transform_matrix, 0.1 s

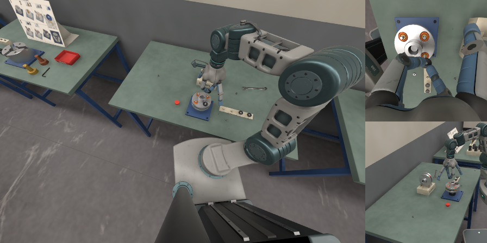R 418 -22 164, 0 0 -100, 38 -93 0, 8, tips 0 -14 158, 103 0 153, 0 14 158, -103 0 153. Base. Camera 0 158 684, 42 -4 -91, -9 -100 0
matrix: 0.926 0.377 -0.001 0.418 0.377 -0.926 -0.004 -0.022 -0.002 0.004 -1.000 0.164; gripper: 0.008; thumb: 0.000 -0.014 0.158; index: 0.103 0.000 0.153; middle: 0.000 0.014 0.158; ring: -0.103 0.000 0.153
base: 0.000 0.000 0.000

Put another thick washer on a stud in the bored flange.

matrix: 0.926 0.379 -0.001 0.431 0.379 -0.926 -0.001 0.017 -0.001 0.000 -1.000 0.165; gripper: 0.000; thumb: 0.000 -0.009 0.155; middle: 0.000 0.005 0.154; ring: -0.102 0.000 0.153
